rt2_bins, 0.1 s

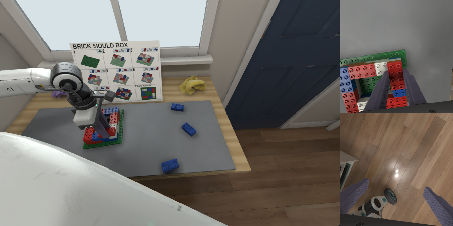R 270 -501 120, 0 0 -100, -71 -71 0, 128. L 299 372 71, 0 0 -100, -85 -53 0, 30. Base. Head 22 51. Camera 138 27 531, 58 24 -78, 38 -93 0

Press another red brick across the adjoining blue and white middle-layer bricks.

0 128 128 128 128 128 128 0 128 128 130 127 128 128 164 128 128 128 128 128
